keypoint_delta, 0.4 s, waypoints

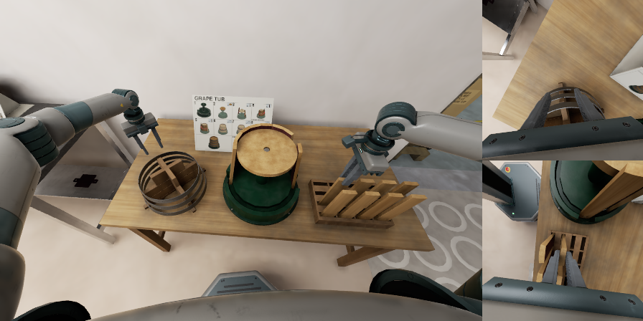R 366 539 339, 0 100 0, 8 0 100, 17. L -419 643 579, 3 100 -4, 79 0 61, 60. Base. Head -5 52. Camera 787, 0 79 62, 100 0 0

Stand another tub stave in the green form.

R500485500501500517499500484 L500500500 B500500500
